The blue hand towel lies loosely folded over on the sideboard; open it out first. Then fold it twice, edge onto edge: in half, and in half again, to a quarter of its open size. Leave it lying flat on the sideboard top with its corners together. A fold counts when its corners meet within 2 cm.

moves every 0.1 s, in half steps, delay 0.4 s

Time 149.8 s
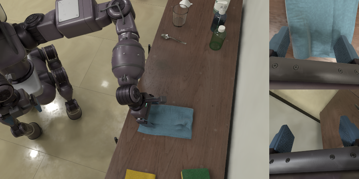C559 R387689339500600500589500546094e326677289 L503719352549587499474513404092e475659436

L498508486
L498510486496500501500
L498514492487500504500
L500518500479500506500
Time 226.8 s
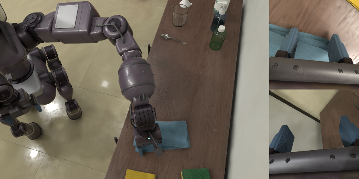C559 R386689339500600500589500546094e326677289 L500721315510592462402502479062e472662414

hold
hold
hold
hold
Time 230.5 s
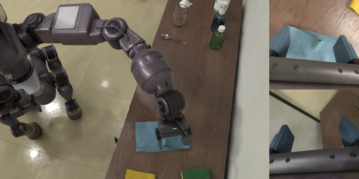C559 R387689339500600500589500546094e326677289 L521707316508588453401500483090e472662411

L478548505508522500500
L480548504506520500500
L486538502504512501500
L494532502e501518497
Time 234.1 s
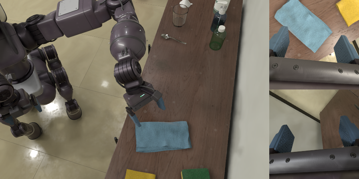C559 R387689339500600500589500546094e326677289 L497681336541576450422502438094e474656444

L466474525497478497500
L488490510
L500500500
hold
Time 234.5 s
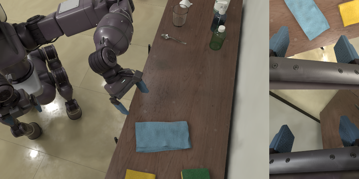C559 R387689339500600500589500546094e326677289 L485672345555573459440500420094e474656447

hold
L500500500
hold
hold
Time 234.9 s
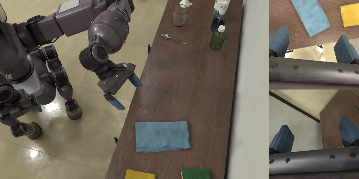C559 R387689339500600500589500546094e326677289 L484671346557573461444500417094e474655447

hold
hold
hold
hold
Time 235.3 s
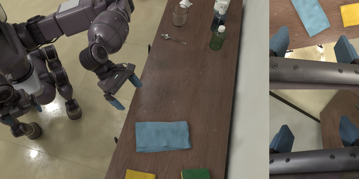C559 R387689339500600500589500546094e326677289 L484671346557573461444500417094e474655447

hold
hold
hold
hold
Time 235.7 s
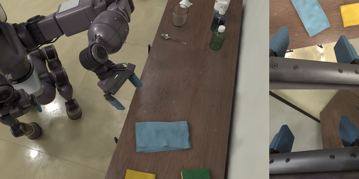C559 R387689339500600500589500546094e326677289 L484671346557573461444500417094e474655447

done
